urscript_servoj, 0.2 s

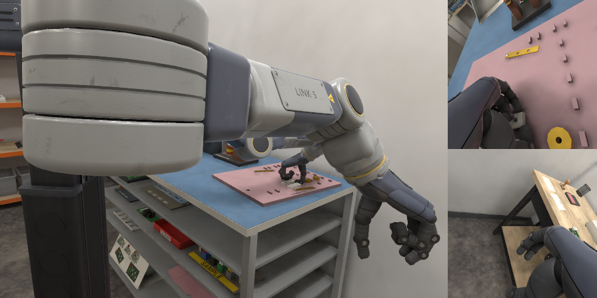R joints 65 97 -94 113 64 -60 58, 492 -241 175, 1 0 -100, 100 0 1, 49, tips 15 14 125, 24 79 126, 6 78 125, -10 40 66, -21 40 60. L joints 15 59 25 32 -54 -106 116, 497 481 8, -1 0 -100, 85 -53 -1, 13, tips 17 -27 106, 17 -66 107, 6 -44 74, -10 -40 66, -22 -39 60. Torso joints 619. Base. Camera 251 -658 428, -2 97 -25, 100 3 4
servoj([1.1317, 1.6997, -1.6446, 1.9709, 1.1149, -1.0486, 1.0075]) # right
rq_move(125) # right
set_thumb([0.015, 0.014, 0.125]) # right
set_index([0.024, 0.079, 0.126]) # right
set_middle([0.006, 0.078, 0.125]) # right
set_ring([-0.010, 0.040, 0.066]) # right
set_little([-0.021, 0.040, 0.060]) # right
servoj([0.2542, 1.0250, 0.4371, 0.5518, -0.9437, -1.8550, 2.0293]) # left
rq_move(221) # left
set_thumb([0.017, -0.027, 0.106]) # left
set_index([0.017, -0.066, 0.107]) # left
set_middle([0.006, -0.044, 0.074]) # left
set_ring([-0.010, -0.040, 0.066]) # left
set_little([-0.022, -0.039, 0.060]) # left
set_torso([0.619])
set_base([0.000, 0.000, 0.0000])

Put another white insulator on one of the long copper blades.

servoj([1.1307, 1.7000, -1.6444, 1.9705, 1.1152, -1.0492, 1.0077]) # right
rq_move(124) # right
set_thumb([0.015, 0.014, 0.124]) # right
set_little([-0.022, 0.040, 0.059]) # right
servoj([0.2557, 1.0261, 0.4378, 0.5467, -0.9424, -1.8514, 2.0308]) # left
rq_move(239) # left
set_thumb([0.018, -0.032, 0.106]) # left
set_index([0.017, -0.062, 0.107]) # left
set_middle([0.006, -0.044, 0.073]) # left
set_little([-0.021, -0.039, 0.060]) # left
set_base([0.000, 0.000, 0.0002])
